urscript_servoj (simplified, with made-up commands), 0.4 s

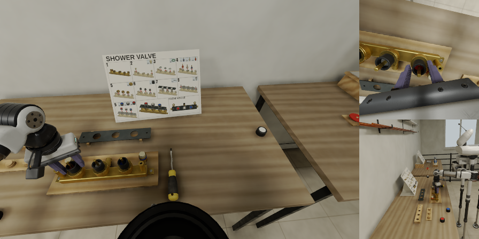R joints -110 96 82 120 81 94 146, 512 311 93, 0 0 -100, -39 92 0, 41. Torso joints 587. Base. Head -6 47. Camera 249 -8 559, 68 -7 -73, -10 -100 0
servoj([-1.9115, 1.6693, 1.4379, 2.1030, 1.4176, 1.6352, 2.5412])
rq_move(159)
set_torso([0.587])
set_base([0.000, 0.000, 0.0000])
set_head([-0.0994, 0.8191])

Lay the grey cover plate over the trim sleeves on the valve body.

servoj([-1.9112, 1.6889, 1.4100, 2.0921, 1.3874, 1.6504, 2.5028])
rq_move(145)
